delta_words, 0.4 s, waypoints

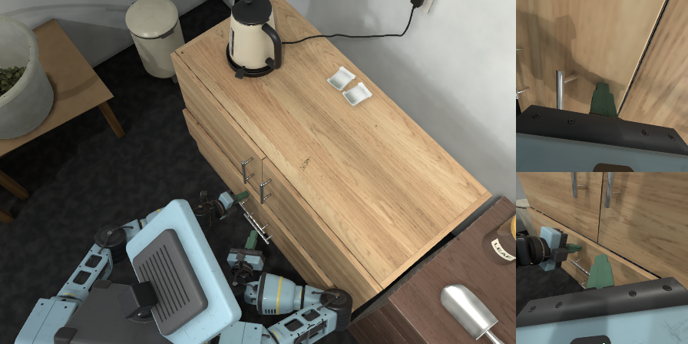R -39 1527 434, 26 26 93, 93 -32 -17, 0. L -77 1632 619, 72 42 56, 33 -91 26, 0. Camera 1767, -2 92 40, 100 2 0

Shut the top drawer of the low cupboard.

R down 1 tipaway 0 open 1 L right 12 down 1 away 6 tipaway 0 open 1
